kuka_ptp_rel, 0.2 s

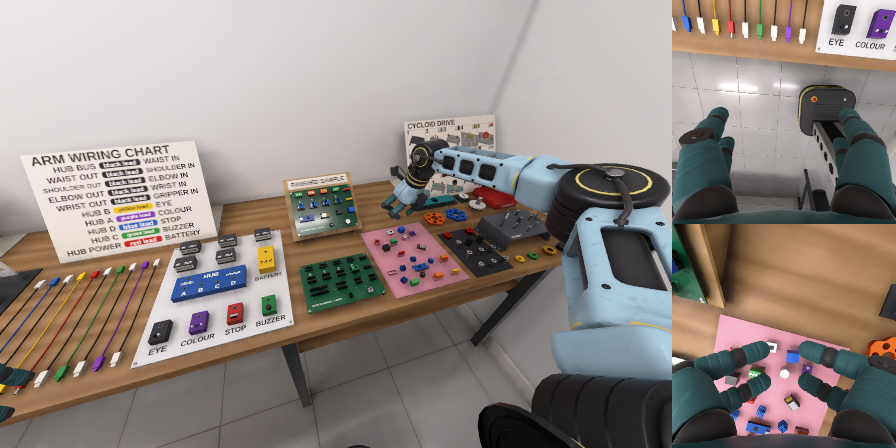R joints 111 56 -122 69 -72 66 -92, 596 -414 875, 24 6 -97, 19 -98 -2, 24, tips 19 -20 109, 19 20 109, -19 22 109, -19 -21 109. L joints 101 90 -74 125 -74 112 -52, 333 359 991, 0 0 -100, 0 -100 0, 112, tips 19 66 131, 19 -66 131, -19 -66 131, -19 66 131. Torso joints 591. Base. Camera 133 -30 1302, 72 -27 -63, -35 -94 0

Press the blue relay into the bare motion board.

R: PTP_REL {A1 -1.98, A2 -1.05, A3 -0.14, A4 -1.80, A5 0.09, A6 -0.67, A7 1.76}
R: GRIP(20.8)
R: SET_thumb({thumb_x 0.0, thumb_y -0.8, thumb_z 1.0})
R: SET_index({index_x 0.0, index_y 1.7, index_z 1.4})
R: SET_middle({middle_x 0.0, middle_y 1.7, middle_z 1.0})
R: SET_ring({ring_x 0.0, ring_y -2.1, ring_z 1.4})
L: PTP_REL {A1 0.03, A2 0.08, A3 0.03, A4 0.08, A5 0.04, A6 0.01, A7 0.01}
